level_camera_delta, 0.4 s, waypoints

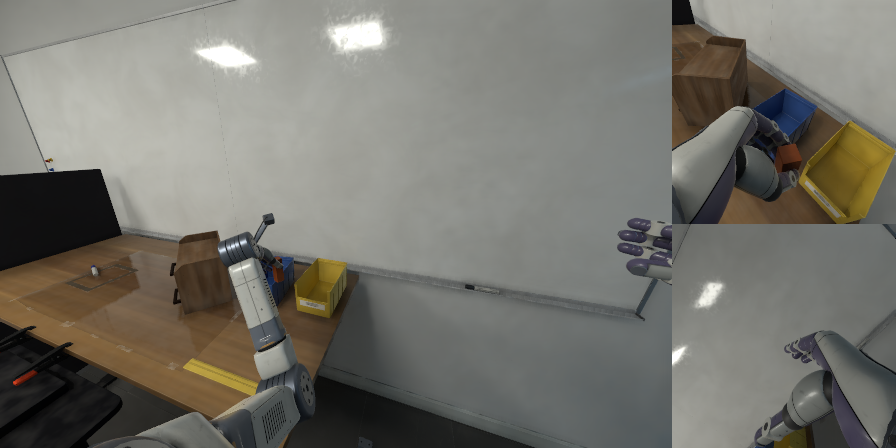R 326 99 217, -66 -6 75, 75 -8 65, 96, tips 15 -12 123, 21 106 124, 4 106 125, -13 107 122, -28 104 102. L -194 355 647, 49 72 48, 70 0 -71, 20, tips 14 -28 124, 21 -63 125, 4 -63 125, -13 -58 122, -28 -59 109. Base. Camera 625, 0 32 95, 100 0 0

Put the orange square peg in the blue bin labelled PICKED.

R500500500 L421562635500487500485t500483495i500510497m500504498r500504500l500499500 B500500500
